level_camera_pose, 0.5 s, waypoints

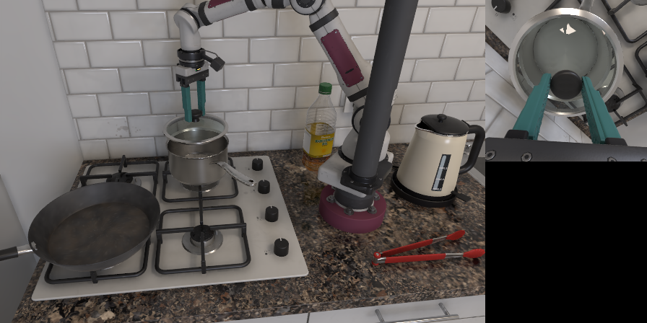R -124 431 913, 0 100 0, -62 0 -79, 40. Camera 652, 1 54 84, 100 -1 0
R469608478500600500438500421040

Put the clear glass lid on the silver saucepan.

R470613478500600500438500421000
